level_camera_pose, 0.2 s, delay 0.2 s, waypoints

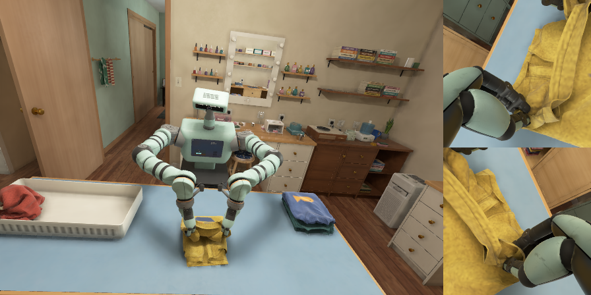R -62 621 581, -14 94 32, 39 35 -85, 0, tips 14 37 102, 19 49 105, 4 47 104. L 93 618 593, 10 94 33, 29 -35 89, 0, tips 12 -36 102, 19 -47 105, 7 -47 105. Base. Camera 1514, 5 41 91, 99 -11 0
R484655395486594532539535415000t500500500i500500500m500500500 L523654398510594533529465589000t500500500i500500500m500500500 B500500500

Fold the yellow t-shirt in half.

R485663389486594531539534415001t504531480i497474486m500489493 L524662392511594532529466590001t506468479i496524486m497513493 B501500500
